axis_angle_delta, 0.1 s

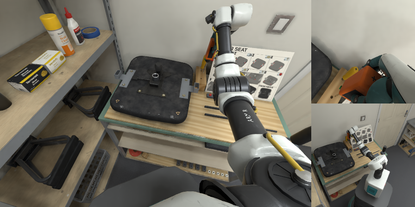R 614 -564 305, 4 1 -100, 87 -49 3, 36, tips 17 20 124, 24 71 125, 5 70 125, -11 43 56, -22 42 51. Base. Head -20 50. Camera 74 -32 677, 59 -22 -78, -34 -94 0

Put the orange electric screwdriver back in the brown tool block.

position: 0.4 -0.2 -2.4; gripper: 2.1; thumb: 0.1 3.5 -1.2; index: -0.2 -1.7 -0.4; middle: 0.0 -1.6 -0.6; ring: 0.0 0.0 0.0; little: 0.1 -0.1 0.1
base: 0.0 0.0 0.0
